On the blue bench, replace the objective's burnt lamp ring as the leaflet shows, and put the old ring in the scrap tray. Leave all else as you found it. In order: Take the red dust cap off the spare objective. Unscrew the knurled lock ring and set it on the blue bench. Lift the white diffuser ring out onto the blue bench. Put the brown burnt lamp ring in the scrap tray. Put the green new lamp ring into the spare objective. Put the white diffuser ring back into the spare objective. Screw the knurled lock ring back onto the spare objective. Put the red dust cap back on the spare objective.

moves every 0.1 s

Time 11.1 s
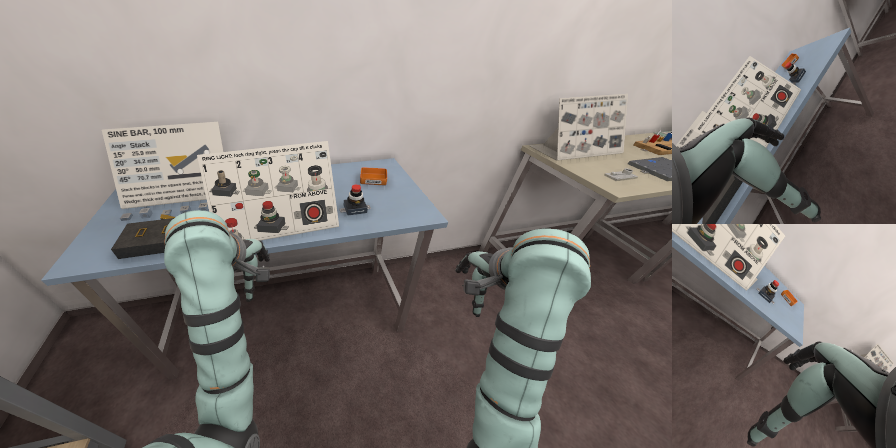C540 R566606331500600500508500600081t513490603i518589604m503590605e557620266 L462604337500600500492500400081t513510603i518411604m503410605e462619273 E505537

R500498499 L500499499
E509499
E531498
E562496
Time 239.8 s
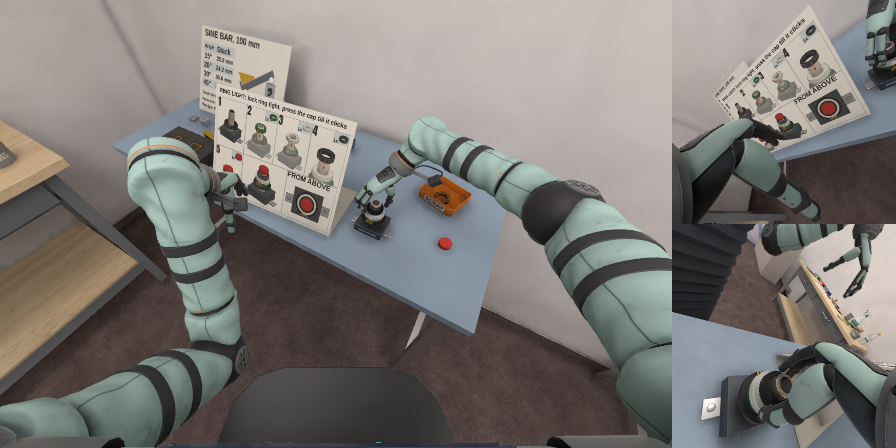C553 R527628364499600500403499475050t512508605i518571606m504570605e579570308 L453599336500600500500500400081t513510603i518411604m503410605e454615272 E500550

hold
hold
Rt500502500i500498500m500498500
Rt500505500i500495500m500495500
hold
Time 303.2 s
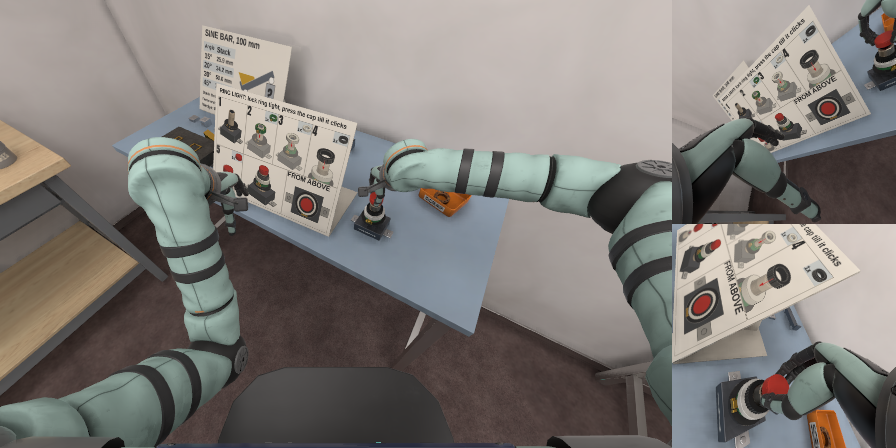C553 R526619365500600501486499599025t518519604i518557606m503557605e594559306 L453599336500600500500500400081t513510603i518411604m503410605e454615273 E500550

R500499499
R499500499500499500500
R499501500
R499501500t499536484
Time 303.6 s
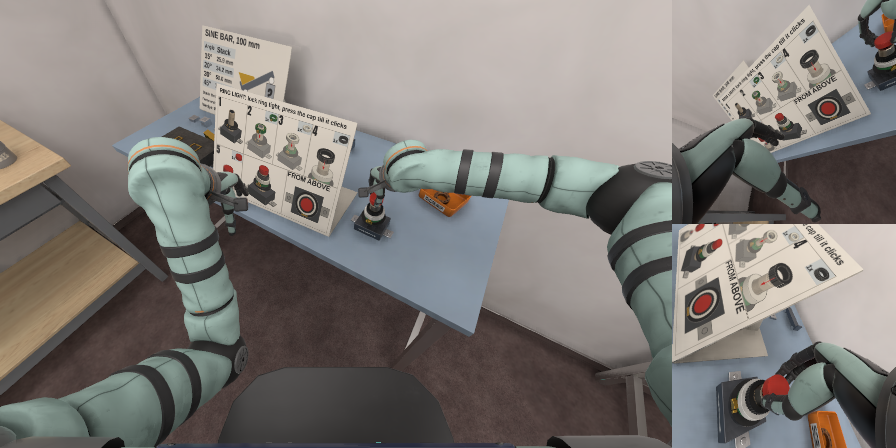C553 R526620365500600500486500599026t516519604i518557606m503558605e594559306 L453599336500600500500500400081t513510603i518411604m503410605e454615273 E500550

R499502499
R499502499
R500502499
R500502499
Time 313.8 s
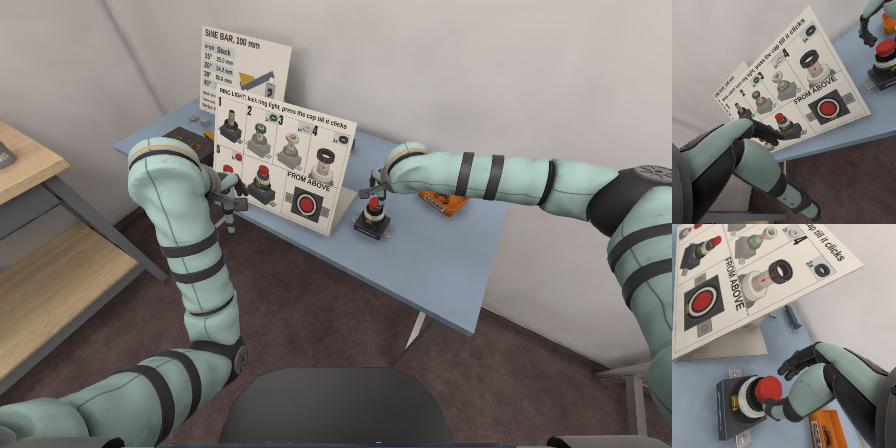C553 R527621364500600500486500599038t513515604i517565605m503567605e594560305 L453599336500600500500500400081t513510603i518411604m503410605e454615273 E500550

R500505499m500501500
R499505499
R499503499
R499501499
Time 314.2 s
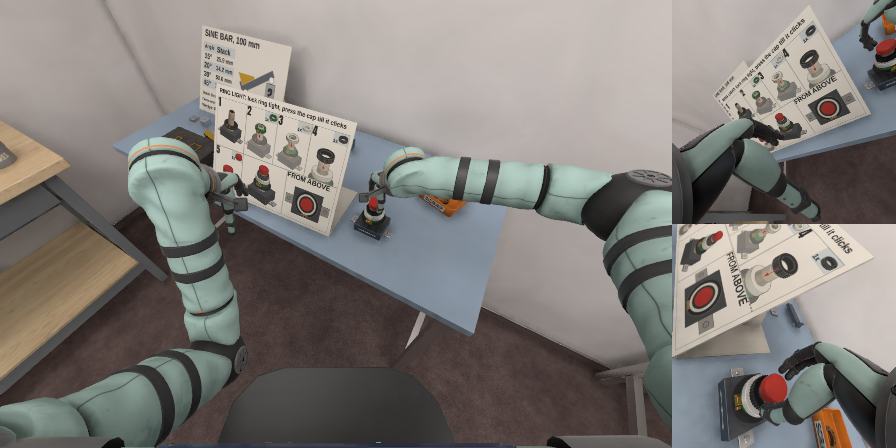C553 R527623365500600500486500599044t513511604i518568605m503568605e594562305 L453599336500600500500500400081t513510603i518411604m503410605e454615273 E500550

hold
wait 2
Rt500506500i500495500m500495500
hold
Ri500495500m500495500
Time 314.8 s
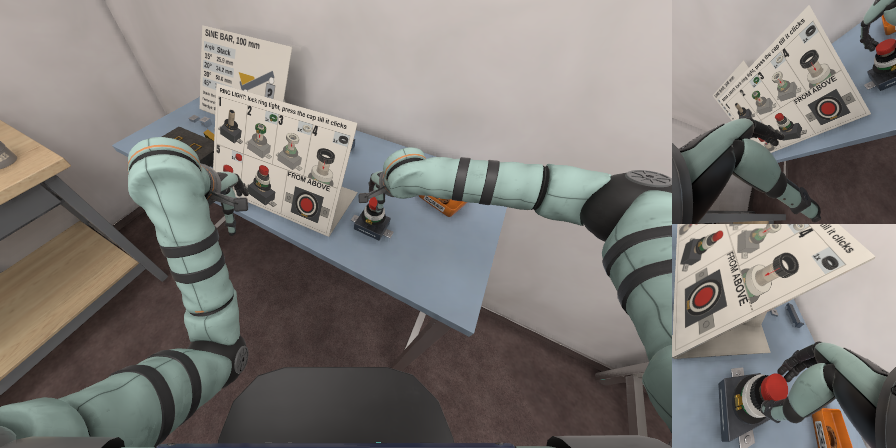C553 R527623365500600500486500599036t513515604i518564605m503564605e594562305 L453599336500600500500500400081t513510603i518411604m503410605e454615273 E500550

Rt500504500i500495500m500495500
Rt500504500i500495500m500495500
Ri500495500m500495500
Rt500499500i500501500m500495500
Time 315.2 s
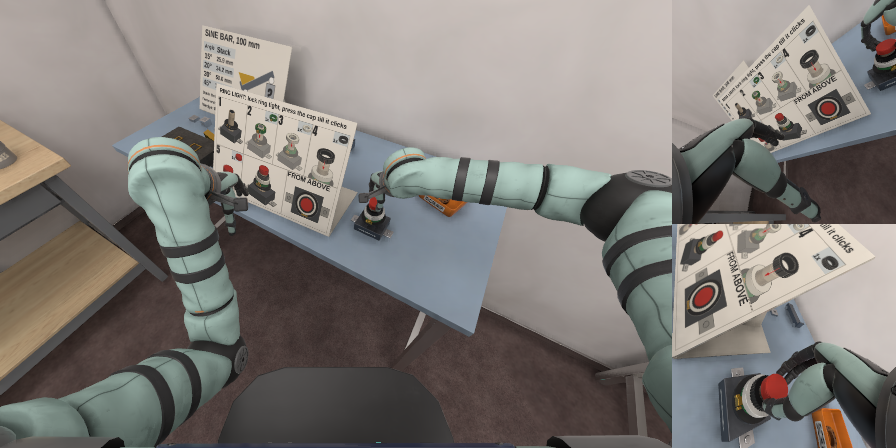C553 R527623365500600500486500599031t513517605i518560606m503559605e594562305 L453599336500600500500500400081t513510603i518411604m503410605e454615273 E500550

Rt500505499i500496499m500499499
Rt501517496i500490497m500496498
Rt502526492i499484495m500494497
Rt501520495i499488497m500494498
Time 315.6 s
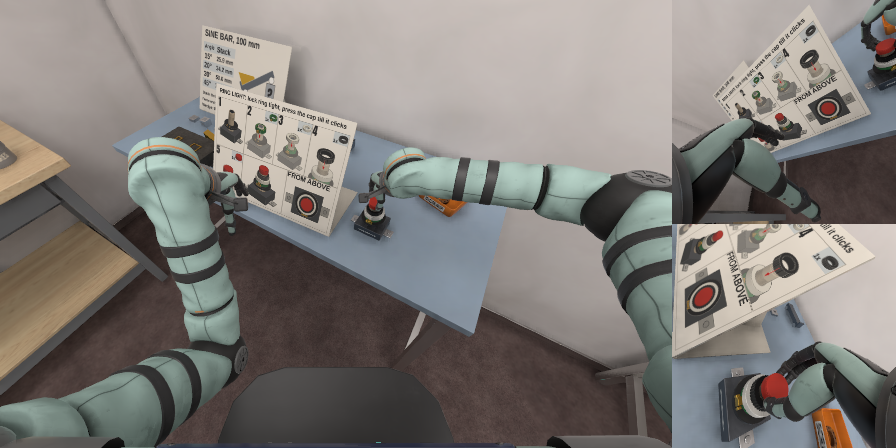C553 R527623365500600500486500599028t513519604i518559605m503559605e594562305 L453599336500600500500500400081t513510603i518411604m503410605e454615273 E500550

Rt502520495i499487497
Ri500486497m501494499
Rt502521494m501493498
Ri500485496
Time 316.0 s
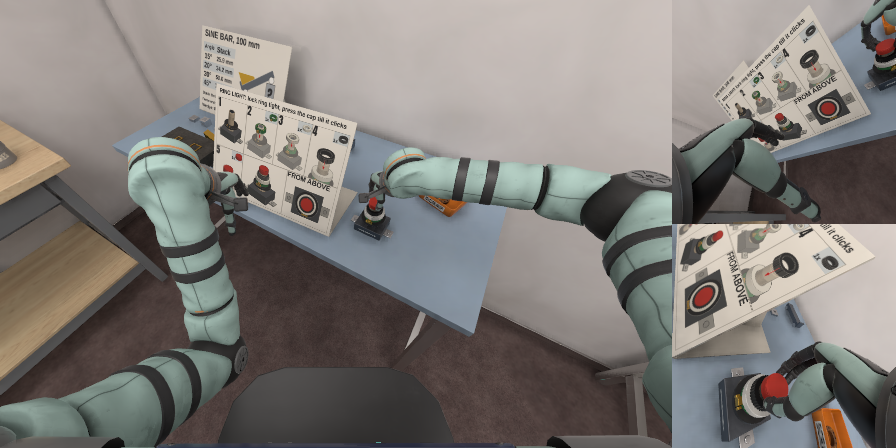C553 R527623365500600500486500599028t513519604i518559605m504559605e594562305 L453599336500600500500500400081t513510603i518411604m503410605e454615273 E500550

R500498499t502522494
R500497499t502523493
R499495499i499484496
R499494499t502524492i498484495m500492497
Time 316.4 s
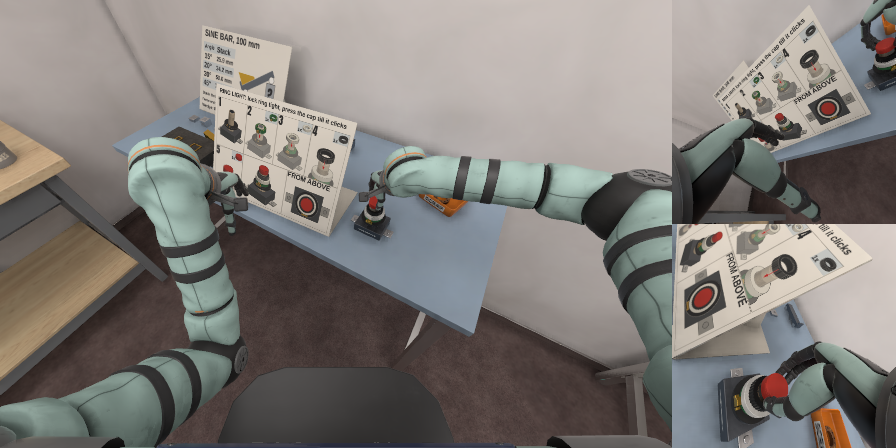C553 R527623365500600501486500599027t513519604i519559605m504559605e594562305 L453599336500600500500500400081t513510603i518411604m503410605e454615273 E500550

R500494499
R500494498t503525492i499483495
R499493498
R499494499t503526491
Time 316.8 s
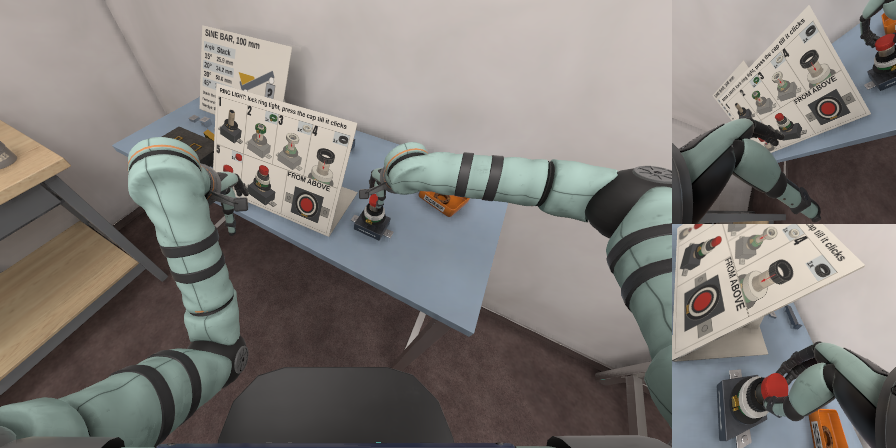C553 R527620364500600501486499599027t513519604i519559605m503558605e594561305 L453599336500600500500500400081t513510603i518411604m503410605e454615273 E500550

R500496500i499482494
Rm500491497
R500498499t503527490
hold
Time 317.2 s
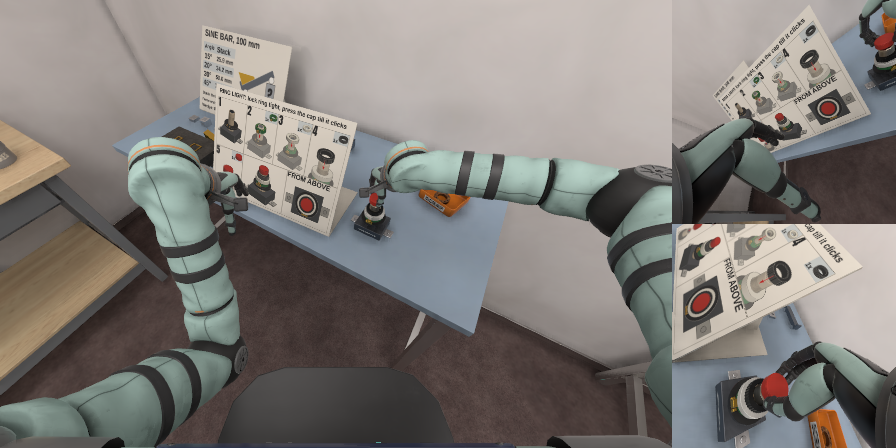C553 R527620365500600500486500599027t513519604i519559605m503558605e594560305 L453599336500600500500500400081t513510603i518411604m503410605e454615273 E500550

hold
hold
R499500499
R499501499
R500502499
